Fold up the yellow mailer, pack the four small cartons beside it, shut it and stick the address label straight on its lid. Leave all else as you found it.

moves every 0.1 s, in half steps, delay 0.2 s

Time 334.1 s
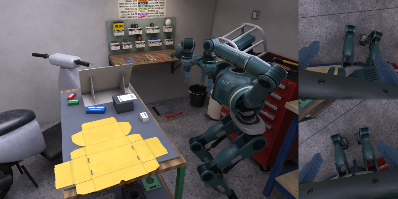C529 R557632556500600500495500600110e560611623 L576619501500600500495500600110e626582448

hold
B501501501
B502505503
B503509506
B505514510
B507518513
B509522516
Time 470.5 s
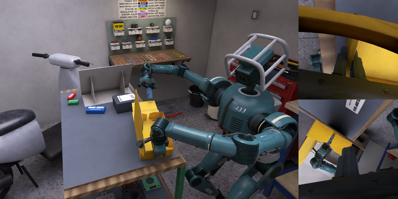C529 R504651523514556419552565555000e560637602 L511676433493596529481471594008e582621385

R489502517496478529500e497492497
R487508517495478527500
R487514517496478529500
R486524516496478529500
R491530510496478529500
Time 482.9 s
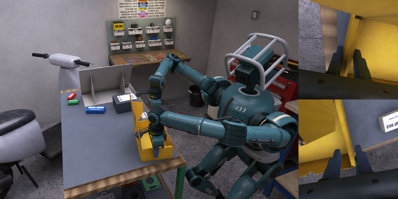C529 R510661488488599497480501598025e538604562 L511677435500600500480500598021e576615398

R521500465491496533500 L500502500500500500496
R519500465491496533496
R518500468491498533500e511472479 L500500500500500500496
R517500466491498533496
R517500464491496533500 L500500500500500500497
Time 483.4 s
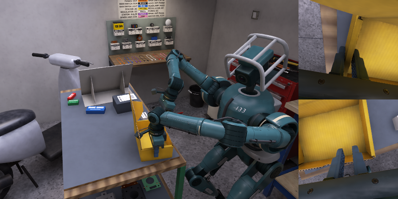C529 R516659478458590489477501597017e541597558 L511677435500600500480500598012e576615398

R516500462491496533496
R515500460493498532500
R516500456493498532497 L500500500500500500497
R518500444493498532500
R518498432491498529500
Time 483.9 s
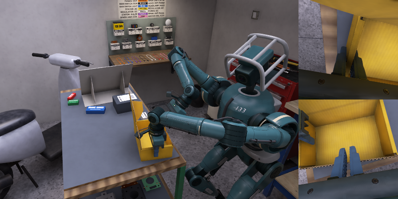C529 R521659468432571481474501597004e542591544 L511677435500600500480500598009e576615398

R516500422494498524500
R514502416494498519500e518498396
R515502414494498519500
R514506421496498518500
R507514449497498514500
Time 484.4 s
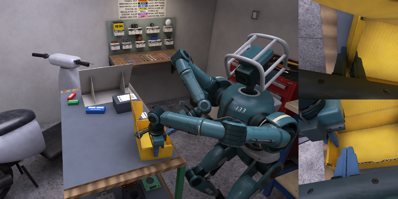C529 R525659447418551476472501596000e546590516 L511677435500600500480500598008e576615398

R501518478497498510500
R498514494
hold
hold
R501500502
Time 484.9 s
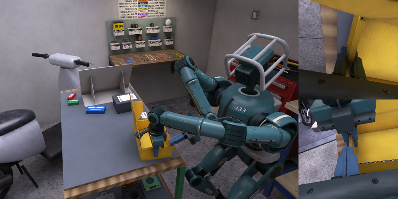C529 R526662437414543474471500596000e548593506 L511677435500600500480500598008e576615398

hold
hold
hold
L500498500
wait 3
R500506500
R499514503
R499516503
R499518503
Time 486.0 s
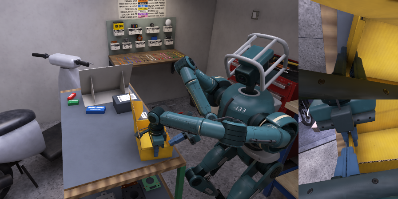C529 R526663438414543473471501596000e547594506 L511677435500600500480500598008e576615398

R499520503
hold
R499522503503500497500
hold
hold
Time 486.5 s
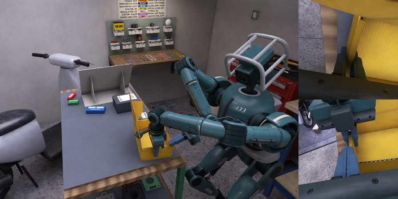C529 R526663438413540473471501596000e548594505 L511677435500600500479500598008e576615398

hold
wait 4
R499516503
R499510503
R499504503
R499500503
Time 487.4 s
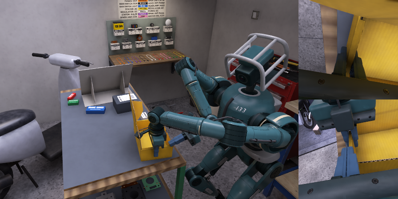C529 R526663438413540473471501596000e548594505 L511677435500600500479500598008e576615398

hold
R499500503
hold
hold
hold
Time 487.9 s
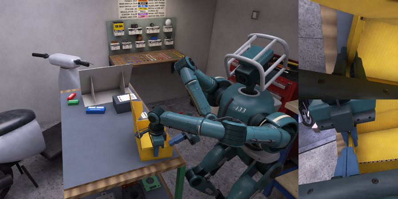C529 R526663438413542473471500596000e547594506 L511677435500600500479500598008e576615398

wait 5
L501498502500500500504
hold
hold
L500500500502500499496
hold
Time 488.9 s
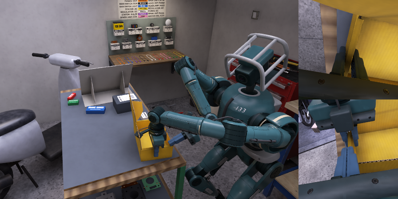C529 R526663438413542473471500596000e547593506 L511676435500600500480500598013e576615398

L500500500
hold
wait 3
R500506500
R500510500
R501516502
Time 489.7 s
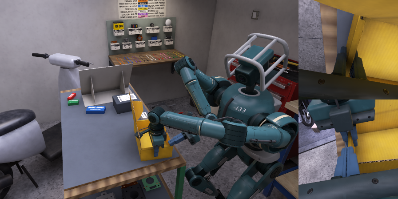C529 R526663438413542473471500596000e547594506 L511677435500600500480500598009e576615398

R499520503
R501522502
R501524502
L500500500500500500500
L500500500500500500496
